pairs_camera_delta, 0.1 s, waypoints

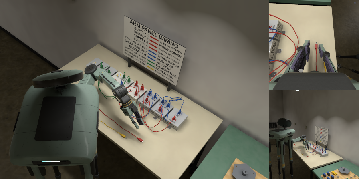R 25 219 1752, 45 84 32, -62 54 -57, 28. Base. Camera 1586, 6 -67 -74

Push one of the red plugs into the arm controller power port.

position x=+9 y=+51 z=+18 rotation rx=-1.1 ry=-1.5 rz=-1.1 | base forward=+0 left=+1 turn_left=+0.0
